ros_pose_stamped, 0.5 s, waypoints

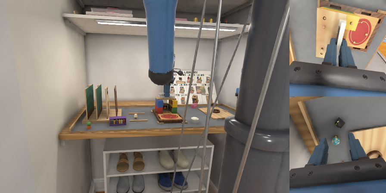R 381 -390 70, 0 1 -100, 0 100 1, 47. L 494 49 136, -1 0 -100, -100 1 1, 12. Base. Camera -384 322 328, 96 -15 -22, -15 -99 2
right_pose: {position: {x: 0.3812, y: -0.3900, z: 0.0704}, orientation: {x: -0.001, y: -1.000, z: -0.003, w: 0.002}}
right_gripper: {position: 0.0474}
left_pose: {position: {x: 0.4940, y: 0.0492, z: 0.1358}, orientation: {x: 0.703, y: -0.711, z: -0.003, w: 0.005}}
left_gripper: {position: 0.0117}
base: {forward: 0.0000, left: 0.0000, turn_left: 0.000}

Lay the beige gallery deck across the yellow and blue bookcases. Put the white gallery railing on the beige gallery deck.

right_pose: {position: {x: 0.3810, y: -0.3899, z: 0.0706}, orientation: {x: -0.001, y: -1.000, z: -0.003, w: 0.002}}
left_pose: {position: {x: 0.4943, y: 0.0490, z: 0.1342}, orientation: {x: 0.703, y: -0.711, z: -0.002, w: 0.004}}
left_gripper: {position: 0.0090}
base: {forward: -0.0001, left: 0.0000, turn_left: 0.000}
